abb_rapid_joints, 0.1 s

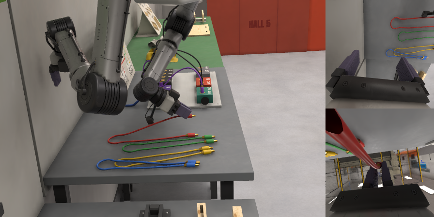R joints 38 13 -116 85 76 -95 48, 118 -121 83, -59 -56 -58, 69 -72 0, 13. L joints -11 23 -10 134 31 -104 -31, 307 223 274, 13 -20 -97, -86 -51 -1, 94. Torso joints 631. Base. Camera -772 1081 665, 60 -72 -35, -78 -62 -6
T_ROB_R: MoveAbsJ [37.5,13.4,-115.7,85.3,76.1,-95.3,47.5], vmax, fine, tool0;
T_ROB_R: g_MoveTo 13.1;
T_ROB_L: MoveAbsJ [-10.9,23.5,-9.7,134.0,30.7,-104.1,-31.5], vmax, fine, tool0;
T_ROB_L: g_MoveTo 94.0;
Set_torso [630.8];
Set_base [0.0,0.0,0.0];

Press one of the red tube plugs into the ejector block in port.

T_ROB_R: MoveAbsJ [42.6,20.5,-114.8,102.8,73.5,-96.3,54.5], vmax, fine, tool0;
T_ROB_R: g_MoveTo 0.0;
T_ROB_L: MoveAbsJ [-10.9,23.4,-9.8,134.0,30.6,-104.2,-31.4], vmax, fine, tool0;
Set_base [-0.1,0.2,0.0];
